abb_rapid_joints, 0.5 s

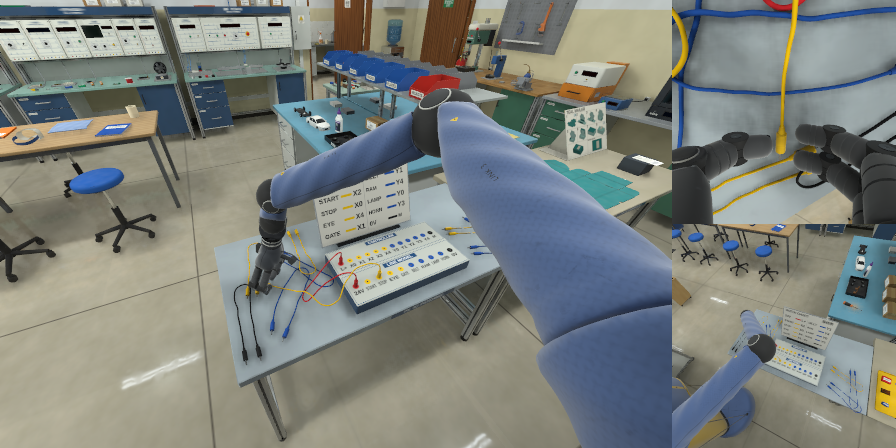R joints 98 5 -122 87 -47 11 20, 765 166 21, -2 20 -98, -90 42 11, 22, tips 0 -23 158, 15 21 160, -15 21 160. Torso joints 725. Base. Head -5 38. Camera 144 -10 752, 78 -7 -62, -9 -100 0
MoveAbsJ [97.8,5.0,-122.3,87.3,-47.4,11.5,19.9], vmax, fine, tool0;
g_MoveTo 21.6;
Set_thumb [0.0,-23.0,158.2];
Set_index [15.2,20.8,160.3];
Set_middle [-15.2,21.3,160.1];
Set_torso [724.6];
Set_base [0.0,0.0,0.0];
Set_head [-5.0,38.1];

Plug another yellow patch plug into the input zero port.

MoveAbsJ [97.4,4.5,-123.6,86.8,-46.0,11.1,20.0], vmax, fine, tool0;
g_MoveTo 21.4;
Set_thumb [0.0,-22.9,158.6];
Set_index [15.2,21.3,159.9];
Set_middle [-15.2,21.1,160.0];
Set_torso [720.7];
